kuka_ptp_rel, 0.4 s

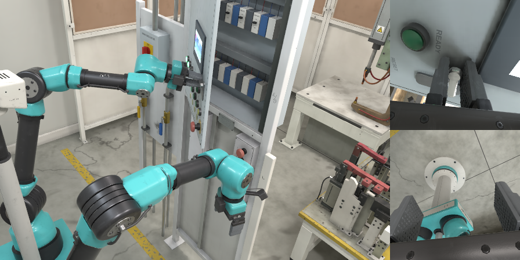R joints -2 6 102 -21 74 25, 480 -400 1190, 0 0 -100, -29 -96 0, 94. L joints -36 16 89 -43 10 -62, 648 -11 1466, 81 -54 -21, 18 -12 98, 18. Camera -116 -870 2022, 56 62 -56, 77 -63 7

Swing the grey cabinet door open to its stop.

L: PTP_REL {A1 -0.46, A2 -1.57, A3 -0.65, A4 14.42, A5 1.42, A6 -14.47}
L: GRIP(0.0)
